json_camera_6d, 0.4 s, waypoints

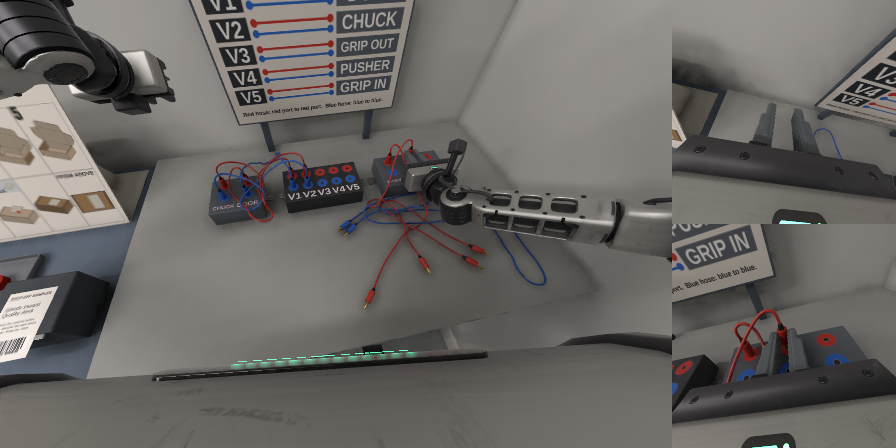R 195 -179 582, -19 -68 70, 98 -16 11, 12. L -330 -239 418, -18 -28 94, 97 -20 12, 23. Base. Head -3 57. Camera 462, 0 -54 -84
{"right": {"position": [0.195, -0.179, 0.582], "rotation": [-0.043, -0.710, -0.703, 0.981, -0.164, 0.106], "gripper": 0.012}, "left": {"position": [-0.330, -0.239, 0.418], "rotation": [-0.150, -0.940, -0.305, 0.973, -0.195, 0.124], "gripper": 0.023}, "base": [0.000, 0.000, 0.000], "head": [-0.059, 1.001]}

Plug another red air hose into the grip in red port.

{"right": {"position": [0.195, -0.176, 0.584], "rotation": [-0.043, -0.711, -0.702, 0.981, -0.164, 0.106], "gripper": 0.000}, "left": {"position": [-0.330, -0.239, 0.417], "rotation": [-0.150, -0.940, -0.306, 0.973, -0.195, 0.124], "gripper": 0.023}, "base": [0.000, 0.000, 0.000], "head": [-0.057, 0.998]}
